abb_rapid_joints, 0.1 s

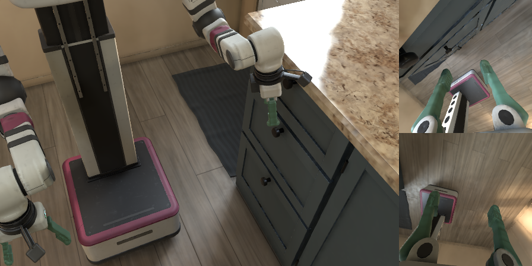R joints 26 -2 72 0 -97 8, 467 -212 761, 0 0 -100, 0 -100 0, 100. L joints 2 23 111 12 -110 71, 347 401 822, 3 21 -98, 92 -39 -6, 60. Torso joints 779. Camera 913 -46 1506, -61 27 -74, 39 92 1
T_ROB_R: MoveAbsJ [26.4,-1.9,71.7,-0.1,-96.8,8.4], vmax, fine, tool0;
T_ROB_R: g_MoveTo 100.0;
T_ROB_L: MoveAbsJ [2.0,23.4,110.6,11.9,-110.5,71.0], vmax, fine, tool0;
T_ROB_L: g_MoveTo 60.0;
Set_torso [779.5];

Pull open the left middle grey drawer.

T_ROB_L: MoveAbsJ [4.4,18.5,100.3,0.1,-109.5,69.4], vmax, fine, tool0;
